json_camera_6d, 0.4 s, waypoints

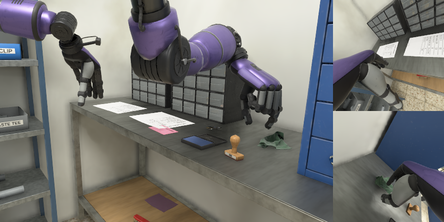R 355 37 983, -2 97 23, 75 17 -64, 27, tips 26 45 218, 27 121 220, 11 76 130, -17 71 116, -38 68 105. L -350 -63 1175, -1 98 22, -11 21 -97, 168, tips 26 19 216, 37 -182 218, 7 -183 219, -22 -184 213, -49 -181 180. Camera 1207, 1 -98 -22
{"right": {"position": [0.355, 0.037, 0.983], "rotation": [0.658, -0.162, 0.736, 0.753, 0.166, -0.637], "gripper": 0.027, "thumb": [0.026, 0.045, 0.218], "index": [0.027, 0.121, 0.220], "middle": [0.011, 0.076, 0.130], "ring": [-0.017, 0.071, 0.116], "little": [-0.038, 0.068, 0.105]}, "left": {"position": [-0.350, -0.063, 1.175], "rotation": [0.993, 0.038, -0.108, -0.113, 0.214, -0.970], "gripper": 0.168, "thumb": [0.026, 0.019, 0.216], "index": [0.037, -0.182, 0.218], "middle": [0.007, -0.183, 0.219], "ring": [-0.022, -0.184, 0.213], "little": [-0.049, -0.181, 0.180]}}

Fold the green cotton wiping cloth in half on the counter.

{"right": {"position": [0.348, 0.005, 0.991], "rotation": [0.660, -0.165, 0.733, 0.751, 0.169, -0.638], "gripper": 0.021, "thumb": [0.026, 0.050, 0.218], "index": [0.026, 0.116, 0.219], "middle": [0.011, 0.076, 0.130], "ring": [-0.017, 0.070, 0.116], "little": [-0.037, 0.068, 0.104]}, "left": {"position": [-0.349, -0.062, 1.174], "rotation": [0.993, 0.038, -0.108, -0.113, 0.215, -0.970], "gripper": 0.168, "thumb": [0.026, 0.019, 0.216], "index": [0.037, -0.182, 0.218], "middle": [0.007, -0.183, 0.219], "ring": [-0.022, -0.184, 0.213], "little": [-0.049, -0.181, 0.180]}}
